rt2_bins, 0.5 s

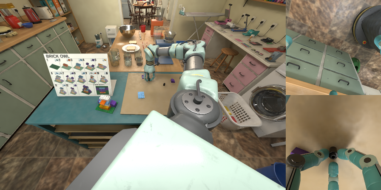R 400 -605 891, 0 0 -100, -69 72 0, 17, tips 0 -17 147, 14 8 148, -15 9 147. L 358 428 1095, 0 0 -100, 0 -100 0, 142, tips 0 82 147, 71 -41 147, -71 -41 147. Base. Head -54 50. Camera 69 -63 1434, 38 -52 -77, -81 -59 0

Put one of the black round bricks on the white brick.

0 128 128 128 128 128 128 240 128 131 126 126 126 127 121 132 130 128 128 128 128 128 128 0 128 128 128 128 128 128 128 128 128 128 128 128 128 128
